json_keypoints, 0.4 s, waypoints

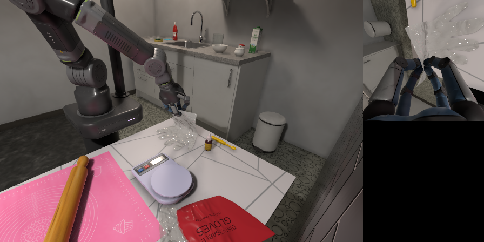R 321 243 114, 1 45 -89, -73 -61 -32, 5, tips 0 -11 145, 10 1 144, 1 10 145, -8 -1 144. Camera 830 -249 482, -61 61 -51, 69 72 2
{"arm": {"points": [319.1, 189.2, 221.4, 329.6, 251.0, 118.3, 311.8, 236.0, 110.5], "thumb": [0.0, -11.0, 144.7], "index": [10.2, 0.5, 144.1], "middle": [0.9, 9.6, 144.6], "ring": [-8.1, -1.0, 143.9]}}

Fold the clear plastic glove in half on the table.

{"arm": {"points": [315.5, 118.3, 176.9, 327.6, 207.1, 96.5, 312.9, 197.9, 86.6], "thumb": [0.0, -7.9, 143.2], "index": [5.0, -0.4, 141.5], "middle": [0.1, 4.3, 141.5], "ring": [-4.5, 0.0, 142.2]}}
